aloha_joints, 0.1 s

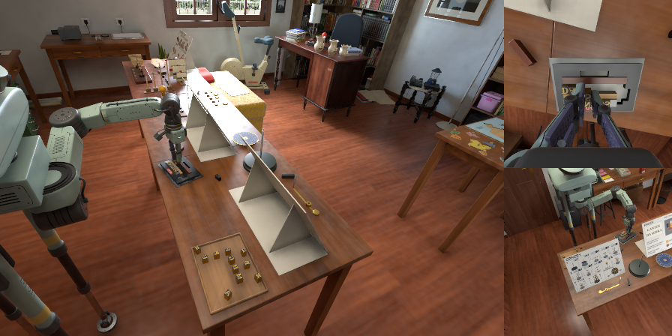R joints -92 101 80 104 -103 -97 -27, 602 305 67, 0 0 -100, 24 -97 0, 10. Torso joints 550. Base. Camera 457 -680 746, 37 71 -60, 90 -42 6
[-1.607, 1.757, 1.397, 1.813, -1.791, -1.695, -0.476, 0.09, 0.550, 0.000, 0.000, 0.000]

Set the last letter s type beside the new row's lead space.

[-1.611, 1.752, 1.395, 1.813, -1.789, -1.689, -0.481, 0.06, 0.550, 0.000, 0.000, 0.000]
